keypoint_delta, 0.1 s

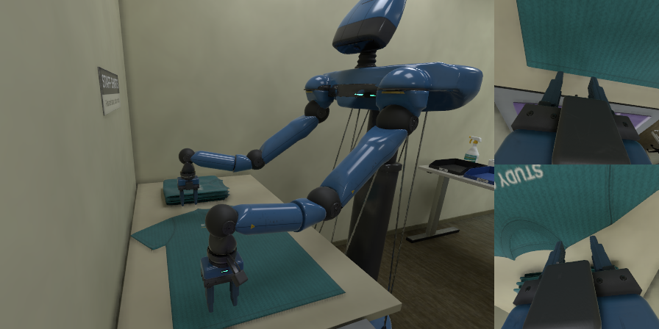R -262 504 1115, 0 100 0, -94 0 -34, 50. L -49 503 520, 0 100 0, 94 0 34, 50. Base. Camera 571, 1 27 96, 100 -3 0

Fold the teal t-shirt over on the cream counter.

R495520502499501500499501500 L499520497499501502498501503 B500500500
